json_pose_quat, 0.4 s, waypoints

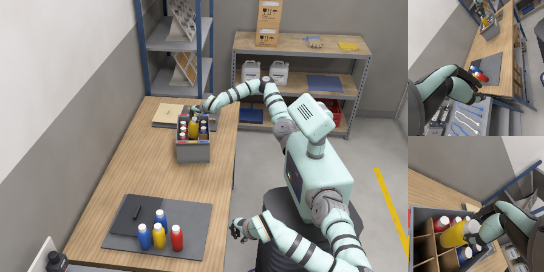R 439 -577 248, 13 -19 -97, 55 -81 22, 24, tips 13 16 104, 18 54 105, 3 52 105. L 363 280 341, 4 -4 -100, -50 86 -6, 12, tips 12 -27 105, 17 -52 105, 4 -51 106. Base. Camera 554 993 1307, -8 -80 -60, -99 11 -1
{"right": {"position": [0.439, -0.577, 0.248], "rotation": [0.108, 0.950, 0.291, 0.033], "gripper": 0.024, "thumb": [0.013, 0.016, 0.104], "index": [0.018, 0.054, 0.105], "middle": [0.003, 0.052, 0.105]}, "left": {"position": [0.363, 0.280, 0.341], "rotation": [0.017, -0.260, 0.965, -0.025], "gripper": 0.012, "thumb": [0.012, -0.027, 0.105], "index": [0.017, -0.052, 0.105], "middle": [0.004, -0.051, 0.106]}, "base": [0.000, 0.000, 0.000]}

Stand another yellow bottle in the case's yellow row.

{"right": {"position": [0.432, -0.568, 0.240], "gripper": 0.010, "thumb": [0.014, 0.033, 0.100], "index": [0.018, 0.043, 0.102], "middle": [0.003, 0.046, 0.102]}, "left": {"index": [0.018, -0.052, 0.105], "middle": [0.004, -0.052, 0.106]}}
